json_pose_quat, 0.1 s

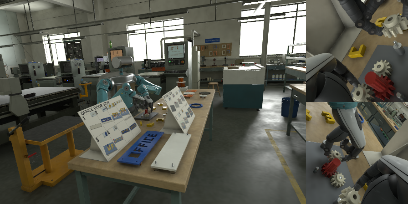R 509 -212 98, 0 0 -100, 64 76 0, 20, tips 15 20 124, 15 66 125, 7 45 62. L 511 -90 50, 2 0 -100, -97 24 -2, 19, tips 16 -23 124, 15 -69 125, 7 -45 63. Base. Camera 1495 -1387 518, -57 79 -23, 82 58 -6
{"right": {"position": [0.509, -0.212, 0.098], "rotation": [0.000, 0.343, 0.939, -0.001], "gripper": 0.020, "thumb": [0.015, 0.020, 0.124], "index": [0.015, 0.066, 0.125], "middle": [0.007, 0.045, 0.062]}, "left": {"position": [0.511, -0.090, 0.050], "rotation": [0.009, -0.618, 0.786, -0.005], "gripper": 0.019, "thumb": [0.016, -0.023, 0.124], "index": [0.015, -0.069, 0.125], "middle": [0.007, -0.045, 0.063]}, "base": [0.000, 0.000, 0.000]}

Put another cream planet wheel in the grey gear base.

{"right": {"gripper": 0.006, "thumb": [0.016, 0.031, 0.122], "index": [0.017, 0.055, 0.122]}, "left": {"position": [0.511, -0.090, 0.044], "gripper": 0.004, "thumb": [0.016, -0.034, 0.122], "index": [0.017, -0.058, 0.123], "middle": [0.007, -0.044, 0.063]}}
